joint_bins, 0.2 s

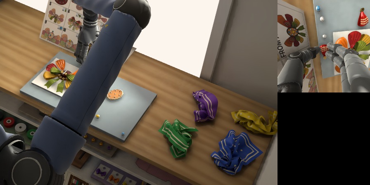R joints 119 4 -128 85 -62 41 -5, 795 48 50, -17 -4 -98, -98 15 16, 17, tips 0 -21 177, 15 19 179, -15 16 178. Torso joints 555. Camera -436 -730 1416, 63 27 -73, 47 -88 8

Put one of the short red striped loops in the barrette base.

129 128 128 127 127 129 127 4 128 128 128 128 128 128 128 128 128 128
